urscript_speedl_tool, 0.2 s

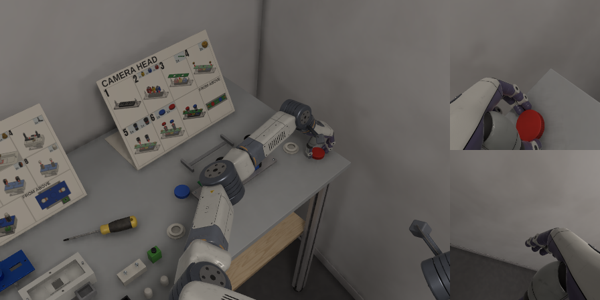R 438 823 397, 0 100 0, 95 0 30, 96, tips 15 -12 123, 21 106 124, 4 106 125, -13 107 122, -28 104 102. L 305 1081 1048, 0 100 0, -88 0 -48, 44, tips 15 -16 124, 24 -75 125, 7 -75 125, -10 -41 66, -21 -39 59. Base. Camera 1097, 0 72 70, 100 0 0

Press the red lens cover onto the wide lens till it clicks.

speedl(in_tool([0.000, 0.000, 0.000, 0.00, 0.00, 0.00]), a=5) # right
rq_move(0) # right
set_thumb([0.000, 0.000, 0.000]) # right
set_index([0.000, 0.000, 0.000]) # right
set_middle([0.000, 0.000, 0.000]) # right
set_ring([0.000, 0.000, 0.000]) # right
set_little([0.000, 0.000, 0.000]) # right
speedl(in_tool([0.000, 0.000, 0.000, 0.00, 0.00, 0.00]), a=5) # left
rq_move(182) # left
set_thumb([0.000, 0.015, 0.000]) # left
set_index([0.000, 0.014, 0.000]) # left
set_middle([-0.005, -0.009, 0.001]) # left
set_ring([0.000, 0.000, 0.000]) # left
set_little([0.000, 0.000, 0.000]) # left
set_base([0.000, 0.000, 0.00])
